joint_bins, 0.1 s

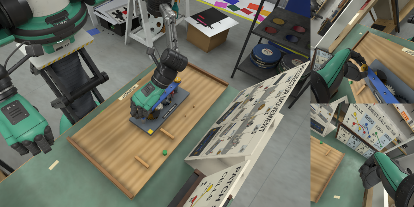R joints 93 66 -67 107 -108 82 -141, 531 -280 263, 0 0 -100, 100 0 0, 0, tips 21 44 80, 17 48 124, 6 44 75, -10 40 66, -22 38 59. L joints 89 25 -87 69 118 -70 -65, 533 13 99, 0 -1 -100, 20 98 -1, 22, tips 15 -27 125, 24 -64 126, 6 -64 127, -10 -40 66, -21 -39 60. Torso joints 275. Base. Camera 875 -282 724, -43 44 -79, 71 70 1

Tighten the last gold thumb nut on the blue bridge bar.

128 128 128 128 128 128 128 0 128 128 128 128 128 128 128 128 128 128 128 128 128 128 128 128 128 128 128 128 128 128 13 129 118 123 127 132 126 128 132 126 128 128 126 128 128 126 128 128 128 128
